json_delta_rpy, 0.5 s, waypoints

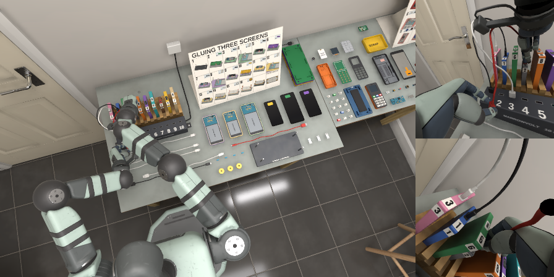R 682 19 133, 7 -11 -99, 100 -2 7, 0, tips 6 39 104, 16 34 102, 6 39 54, -8 36 47. L 525 90 105, 44 -43 -79, -70 -71 0, 5, tips 14 -26 104, 14 -50 106, 6 -38 53, -9 -36 47. Base. Camera 176 -142 1253, 25 -9 -96, -28 -96 2

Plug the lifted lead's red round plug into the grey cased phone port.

{"right": {"position": {"x": 0.1, "y": 1.4, "z": -0.2}, "rotation": {"roll": 0.1, "pitch": 0.6, "yaw": 0.2}, "thumb": {"thumb_x": 7.0, "thumb_y": 14.0, "thumb_z": -5.0}, "index": {"index_x": 1.0, "index_y": -8.0, "index_z": -4.0}, "middle": {"middle_x": 0.1, "middle_y": -0.3, "middle_z": -0.9}, "ring": {"ring_x": 0.0, "ring_y": -0.3, "ring_z": 0.6}}, "left": {"position": {"x": 1.2, "y": 0.1, "z": -0.6}, "rotation": {"roll": 0.0, "pitch": 0.1, "yaw": 0.0}, "grip": 0.00, "thumb": {"thumb_x": 0.0, "thumb_y": -9.0, "thumb_z": -2.0}, "index": {"index_x": 1.2, "index_y": 9.3, "index_z": -3.0}, "middle": {"middle_x": 0.0, "middle_y": 0.0, "middle_z": -0.1}, "ring": {"ring_x": 0.0, "ring_y": 0.0, "ring_z": -0.1}}}
